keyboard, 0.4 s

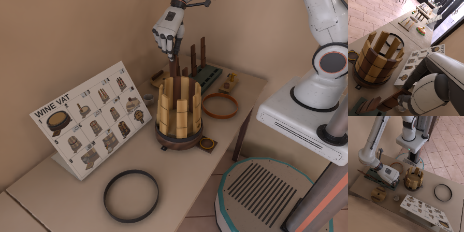R -5 501 920, 1 100 2, -53 3 -85, 0, tips 21 51 176, 23 78 178, 9 64 89, -15 61 79, -31 59 72. Camera 1533, 0 68 73, 100 0 0

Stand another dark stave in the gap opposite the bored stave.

> a9 r1 s17 q13
